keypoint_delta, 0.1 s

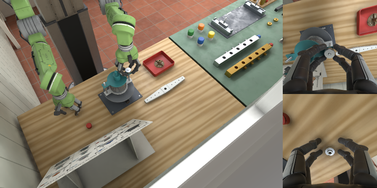R -357 885 445, 0 100 0, -100 0 8, 43, tips 19 -29 147, 18 29 146, -18 30 146, -18 -29 146. L -65 726 574, 0 100 0, 92 0 38, 16, tips 18 16 147, 18 -16 147, -18 -17 147, -18 17 146. Base. Camera 901, 0 85 52, 100 0 0

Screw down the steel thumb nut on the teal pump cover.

R500500500t500499500i500501500m500500500r500500500 L500500500492499496510499504t500494500i500505500m500505500r500495500 B500500500
